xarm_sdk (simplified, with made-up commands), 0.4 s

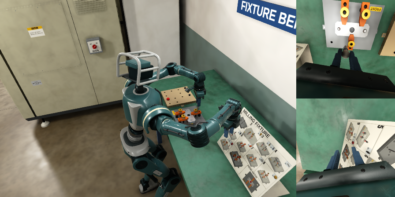R 412 -389 182, 0 0 -100, 96 28 0, 38. L 416 -52 178, 0 1 -100, 31 95 1, 24. Base. Camera -232 -1078 1085, 22 79 -57, 93 -34 -11
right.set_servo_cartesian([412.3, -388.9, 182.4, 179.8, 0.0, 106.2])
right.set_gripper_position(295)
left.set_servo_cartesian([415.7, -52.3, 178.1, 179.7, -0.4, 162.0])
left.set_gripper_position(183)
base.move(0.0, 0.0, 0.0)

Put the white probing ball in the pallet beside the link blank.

right.set_servo_cartesian([412.2, -388.9, 182.9, 179.8, -0.1, 106.2])
left.set_servo_cartesian([415.7, -127.7, 142.2, 180.0, 0.1, 157.5])
left.set_gripper_position(2)
base.move(0.0, 0.1, 0.0)
